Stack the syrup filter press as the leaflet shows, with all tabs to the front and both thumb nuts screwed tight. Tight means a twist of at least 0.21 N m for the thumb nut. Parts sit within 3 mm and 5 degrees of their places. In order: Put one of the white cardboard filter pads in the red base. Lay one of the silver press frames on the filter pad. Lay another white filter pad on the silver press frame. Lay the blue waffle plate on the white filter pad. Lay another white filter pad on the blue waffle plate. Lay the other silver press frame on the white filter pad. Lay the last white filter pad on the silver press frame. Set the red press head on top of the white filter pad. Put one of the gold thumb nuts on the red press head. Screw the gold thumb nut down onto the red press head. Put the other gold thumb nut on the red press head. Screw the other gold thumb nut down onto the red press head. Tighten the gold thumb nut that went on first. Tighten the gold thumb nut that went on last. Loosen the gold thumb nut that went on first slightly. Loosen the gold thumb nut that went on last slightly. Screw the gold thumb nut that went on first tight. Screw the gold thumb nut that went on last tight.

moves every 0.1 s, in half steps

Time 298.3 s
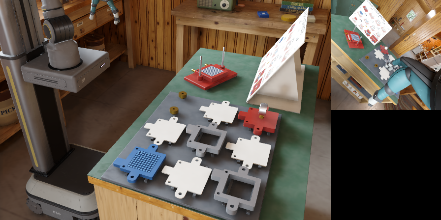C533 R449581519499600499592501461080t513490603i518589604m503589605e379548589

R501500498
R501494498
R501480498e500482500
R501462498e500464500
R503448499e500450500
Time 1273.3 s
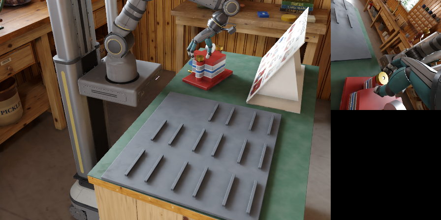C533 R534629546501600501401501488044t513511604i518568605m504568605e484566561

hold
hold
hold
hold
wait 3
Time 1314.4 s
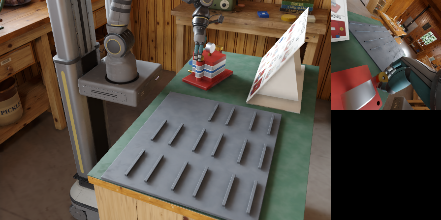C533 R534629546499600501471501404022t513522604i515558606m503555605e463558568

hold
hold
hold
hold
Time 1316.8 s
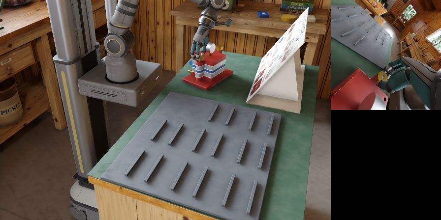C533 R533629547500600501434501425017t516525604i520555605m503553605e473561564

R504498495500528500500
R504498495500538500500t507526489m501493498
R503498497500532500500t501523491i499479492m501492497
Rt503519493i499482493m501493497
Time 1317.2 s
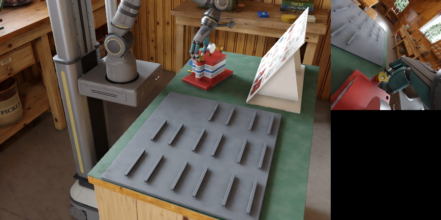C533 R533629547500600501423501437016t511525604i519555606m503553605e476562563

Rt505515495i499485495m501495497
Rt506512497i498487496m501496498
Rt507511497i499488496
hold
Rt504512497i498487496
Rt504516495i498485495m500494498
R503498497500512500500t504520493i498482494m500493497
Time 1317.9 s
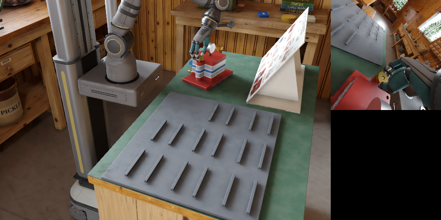C533 R533629547500600501422501438017t510525604i519555606m503554605e477562563

R501498498500530500500t505520493
R501498498500538500500
R501498498t507517494i497483494
Rt509516495i497485495
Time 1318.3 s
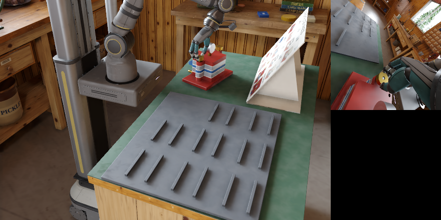C533 R533629546500600501412500452014t506526603i520553606m503553605e480564562

Rt510513497i497487496m501494498
Rt510511497i497488496m501495498
Rt511510498i497489496m501496498
Rt510507499i497490497m500497499
Rt511506499i497491497
R500498500501502498500
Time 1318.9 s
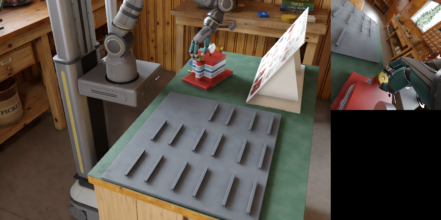C533 R533629546500600501412501453016t507525604i519554606m503553606e480564562

R500498500501516498500m500498499
R500498500500536500500
R500498500502538501500t511509498i498490497m500497498
R500498500502526501500t512510498i498489497
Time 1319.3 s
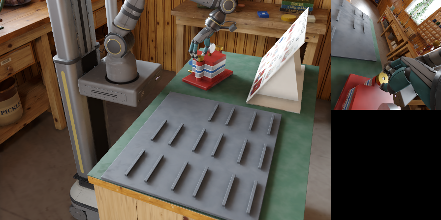C533 R533629546501600501406501467016t505525603i519554606m503553605e481565561

Rt514510498m500496498
R500498500500506500500t514511497i497489496
hold
Rt512510497
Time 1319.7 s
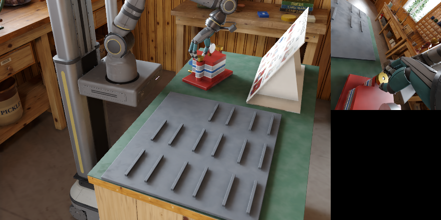C533 R533629546501600501405501469017t507524603i519555606m503553605e482565561

Rt513513497i498487496
Rt514518495i498484495m501495498
Rt514521493i498483494m501494497
R500498500500508500500t514519493
R501498498500526500500t514517494i498484494
R501498498500538500500t514515495i498485495m501495498
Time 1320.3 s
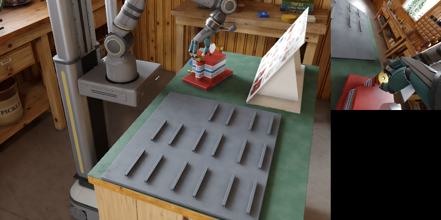C533 R533629546501600501404501471016t507525603i519555606m503553605e482565561

R502498496500534500500t514514496
Rt513514496
Rt512513497i499487496
Rt505512497
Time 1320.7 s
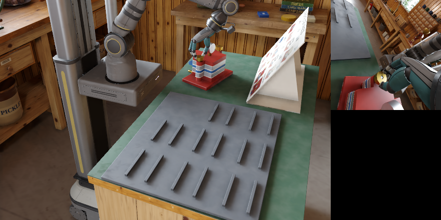C533 R533629547501600501401501487014t509526603i518554606m504551604e483566560

Rt505510497
Rt505509498i499489497
Rt506507498m500498499
R504500491t506506499i499491498m500498500
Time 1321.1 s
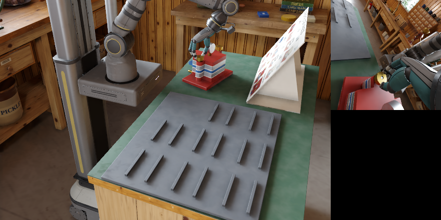C533 R533629547501600501401501488013t507527603i518554606m504551604e483566560

Rt503503500i500496499m500499500
Rt501500500i500501500m501500500
Rt501499500m500501499
Rt502498500i500501499m500501499
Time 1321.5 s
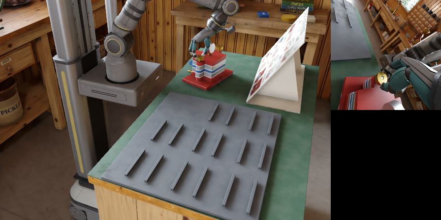C533 R533629547501600501401501488016t505526603i518556606m504553605e483566560

Rt502497500i500502499m500502499
Rt502496501i500504500m500503500
Rt504489500i500511499m500510500
Rt506485501i500511500m500515500
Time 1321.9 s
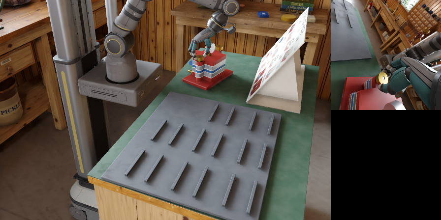C533 R533629546501600501401501488026t507521604i518560606m503558605e484566560

Rt505490501m500511501
Ri499503500m500505501
hold
Rm500499500
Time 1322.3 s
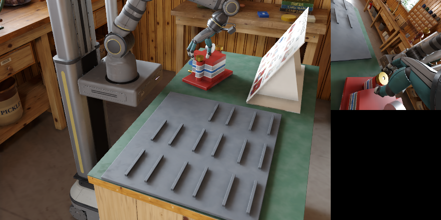C533 R533629546501600501401501488045t512510605i518568605m503568606e484566560

Rt501501500
hold
hold
hold
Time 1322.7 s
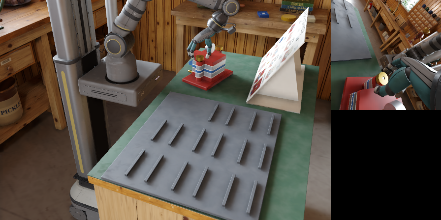C533 R533629546501600501401501488044t512511605i517568605m503568605e484566560

hold
hold
hold
hold
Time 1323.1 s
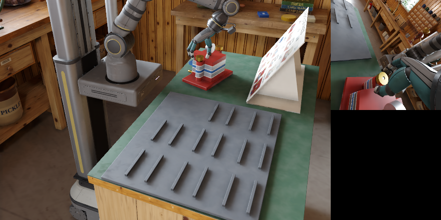C533 R533629546501600501401501488044t513511605i517568605m503568605e484566560

hold
hold
hold
hold
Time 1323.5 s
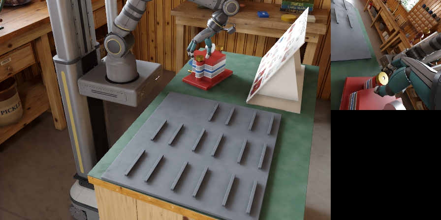C533 R533629546501600501401501488044t513511605i517568605m503568605e484566560

hold
hold
hold
hold
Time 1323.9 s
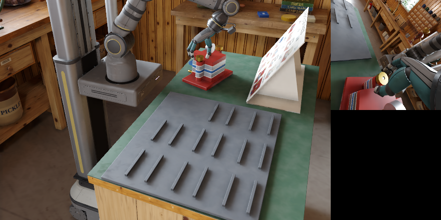C533 R533629546501600501401501488044t513511605i517568605m503568605e484566560

hold
hold
hold
hold
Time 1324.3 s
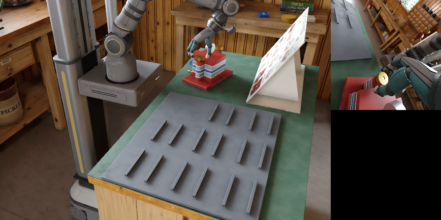C533 R533629546501600501401501488044t513511605i517568605m503568605e484566560

hold
hold
hold
hold
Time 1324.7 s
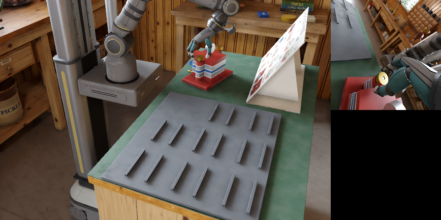C533 R533629546501600501401501488044t513511605i517568605m503568605e484566560

hold
hold
hold
hold
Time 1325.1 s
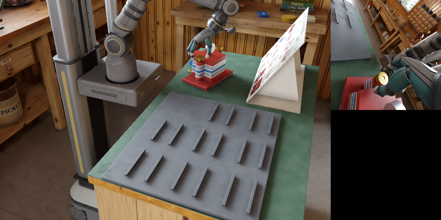C533 R533629546501600501401501488044t513511605i517568605m503568605e484566560

hold
hold
hold
hold
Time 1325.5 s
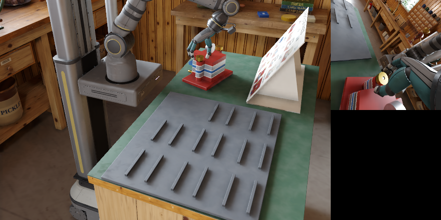C533 R533629546501600501401501488044t513511605i517568605m503568605e484566560

hold
hold
hold
hold
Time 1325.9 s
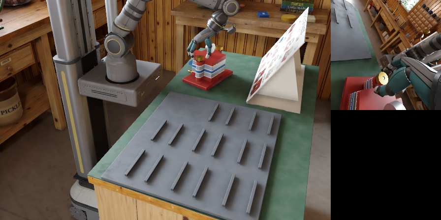C533 R533629546501600501401501488044t513511605i517568605m503568605e484566560

hold
hold
hold
hold
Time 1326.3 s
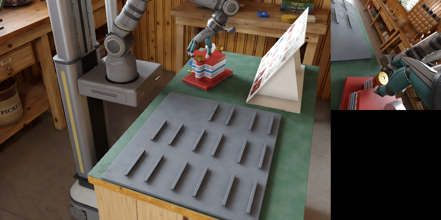C533 R533629546501600501401501488044t513511605i517568605m503568605e484566560

hold
hold
hold
hold
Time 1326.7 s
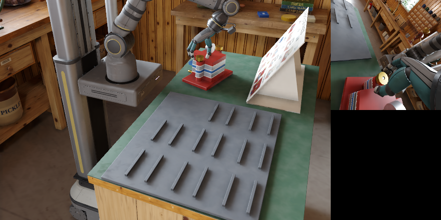C533 R533629546501600501401501488044t513511605i517568605m503568605e484566560

hold
hold
hold
hold
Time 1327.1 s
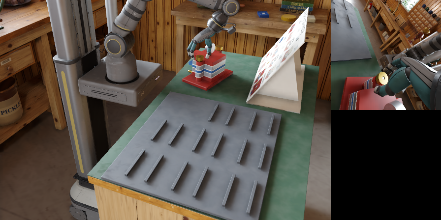C533 R533629546501600501401501488044t513511605i517568605m503568605e484566560

hold
hold
hold
hold
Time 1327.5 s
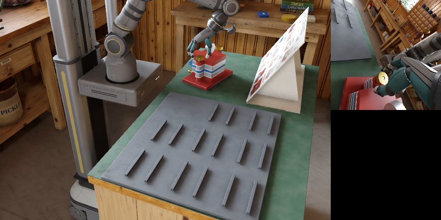C533 R533629546501600501401501488044t513511605i517568605m503568605e484566560

hold
hold
hold
hold
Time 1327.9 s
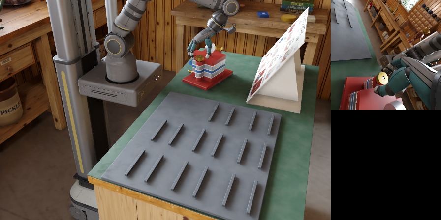C533 R533629546501600501401501488044t513511605i517568605m503568605e484566560

hold
hold
hold
hold
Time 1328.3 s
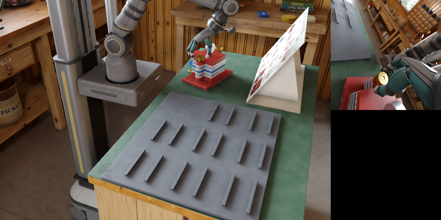C533 R533629546501600501401501488044t513511605i517568605m503568605e484566560

hold
hold
hold
hold
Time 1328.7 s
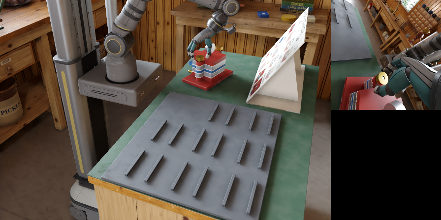C533 R533629546501600501401501488044t513511605i517568605m503568605e484566560

hold
hold
hold
hold
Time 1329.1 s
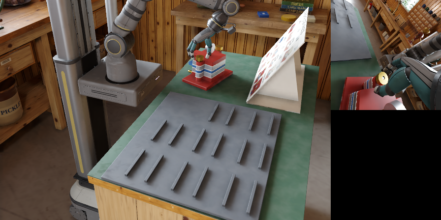C533 R533629546501600501401501488044t513511605i517568605m503568605e484566560

hold
hold
hold
hold
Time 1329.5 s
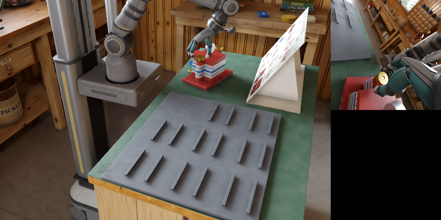C533 R533629546501600501401501488044t513511605i517568605m503568605e484566560

hold
hold
hold
hold
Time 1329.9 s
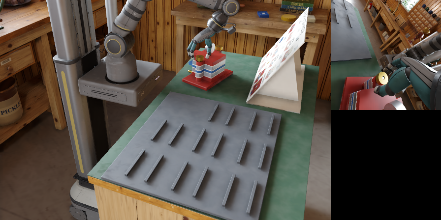C533 R533629546501600501401501488044t513511605i517568605m503568605e484566560

hold
hold
hold
hold
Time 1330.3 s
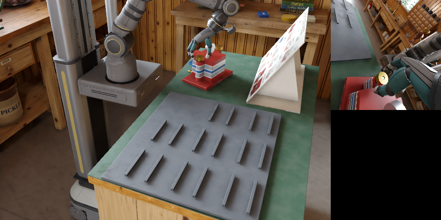C533 R533629546501600501401501488044t513511605i517568605m503568605e484566560

hold
hold
hold
hold
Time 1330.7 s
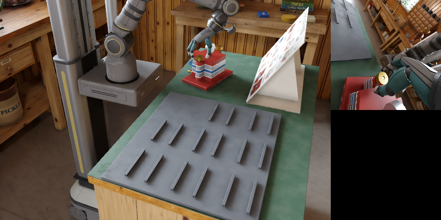C533 R533629546501600501401501488044t513511605i517568605m503568605e484566560

hold
hold
hold
hold
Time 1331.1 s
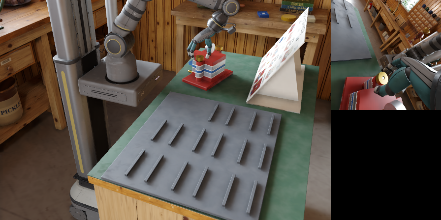C533 R533629546501600501401501488044t513511605i517568605m503568605e484566560

hold
hold
R500496500500494500500
R500494500500486500500
